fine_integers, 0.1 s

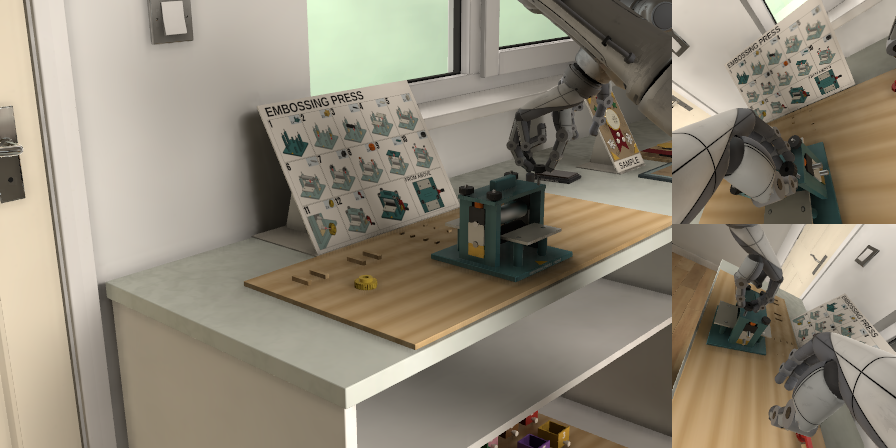R 565 -254 956, 1 0 -100, 51 86 1, 29, tips 15 28 134, 25 73 135, 7 73 135, -11 43 71. L 526 -48 934, 1 0 -100, -94 -33 -1, 16, tips 16 -35 134, 26 -68 135, 7 -67 135, -11 -46 60. Base. Camera -283 1229 1281, 69 -67 -29, -70 -71 -3
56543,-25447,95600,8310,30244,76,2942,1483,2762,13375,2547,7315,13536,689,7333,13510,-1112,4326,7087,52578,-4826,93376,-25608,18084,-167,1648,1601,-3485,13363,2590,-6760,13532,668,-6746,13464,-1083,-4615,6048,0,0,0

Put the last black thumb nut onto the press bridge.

56534,-25439,95607,8310,30244,77,2936,1489,2757,13384,2591,7289,13489,690,7363,13530,-1114,4319,7040,52663,-4831,92789,-25604,18084,-214,137,1594,-4652,12986,2485,-6146,13348,649,-6307,13283,-1080,-4570,6037,-8,5,3
